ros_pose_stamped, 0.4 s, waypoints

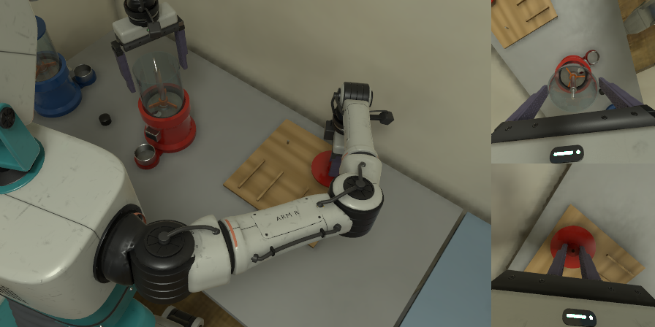R 552 -403 32, 0 0 -100, -98 -22 0, 30. L 514 54 226, 0 0 -100, -82 57 0, 128. Base. Camera -126 -434 996, 52 21 -83, 37 -93 0
right_pose: {position: {x: 0.5522, y: -0.4030, z: 0.0324}, orientation: {x: 0.781, y: -0.624, z: -0.002, w: 0.001}}
right_gripper: {position: 0.0299}
left_pose: {position: {x: 0.5137, y: 0.0539, z: 0.2263}, orientation: {x: -0.465, y: 0.885, z: 0.000, w: 0.001}}
left_gripper: {position: 0.1279}
base: {forward: 0.0000, left: 0.0000, turn_left: 0.000}

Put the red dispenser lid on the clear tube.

right_pose: {position: {x: 0.5520, y: -0.3977, z: 0.0611}, orientation: {x: 0.782, y: -0.624, z: -0.002, w: 0.000}}
right_gripper: {position: 0.0000}
left_pose: {position: {x: 0.5170, y: 0.0594, z: 0.2480}, orientation: {x: -0.480, y: 0.877, z: 0.000, w: 0.001}}
